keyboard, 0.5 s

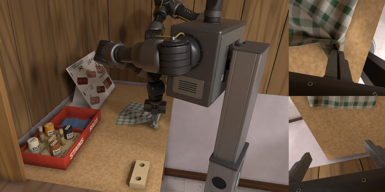R 81 491 1318, 8 92 38, -98 0 19, 110. L 75 641 1074, 3 98 19, 99 0 -17, 2. Base. Camera 683, 1 42 91, 100 -3 0

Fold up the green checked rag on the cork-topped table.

L> d2 f1 z38
